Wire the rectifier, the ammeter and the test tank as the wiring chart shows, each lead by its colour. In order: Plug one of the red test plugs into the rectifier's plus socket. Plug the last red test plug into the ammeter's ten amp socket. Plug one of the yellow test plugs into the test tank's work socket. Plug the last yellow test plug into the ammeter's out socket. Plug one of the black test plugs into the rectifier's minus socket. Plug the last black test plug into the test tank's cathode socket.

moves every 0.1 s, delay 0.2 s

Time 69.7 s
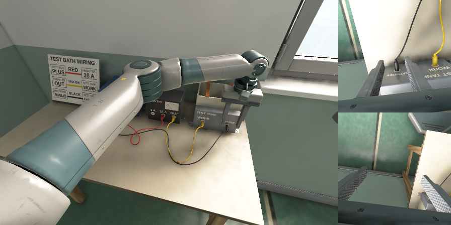C540 R614563311498600501403498525128e656534249 L562612362500600501403500525049e478550347 E514540

L489459457499500500503e492479501
L490467467
L493479478
L495489488499500501500
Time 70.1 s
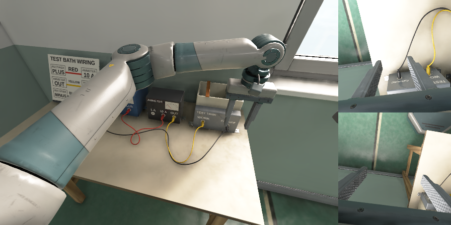C540 R614563311498600501403498525128e656534249 L558598347500600501403500525060e473542348 E514540

hold
hold
hold
hold
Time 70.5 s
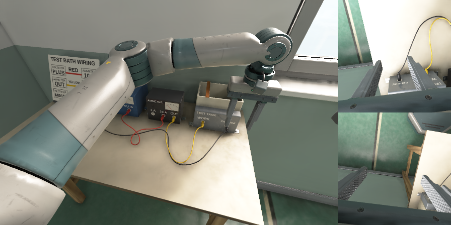C540 R615563311498600501403498525128e656534249 L558597345499600500403499525060e473541348 E514540

hold
hold
L499499498
hold
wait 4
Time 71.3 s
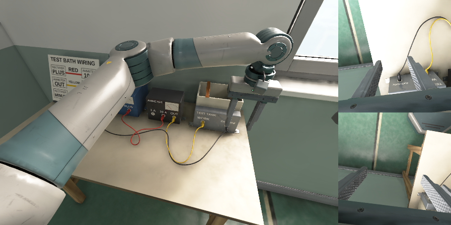C540 R615563311498600501403498525128e656534249 L558597345499600500403499525060e473541348 E514540

hold
hold
hold
hold
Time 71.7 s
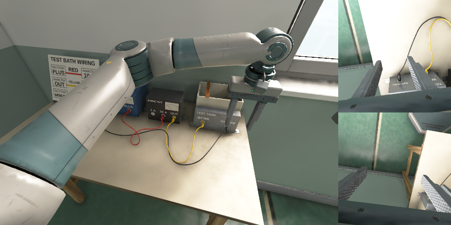C540 R615563311498600501403498525128e656534249 L558597345499600500403499525060e473541348 E514540

hold
hold
hold
hold
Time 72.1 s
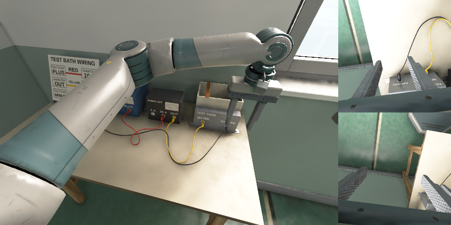C540 R615563311498600501403498525128e656534249 L558597345499600500403499525060e473541348 E514540

done
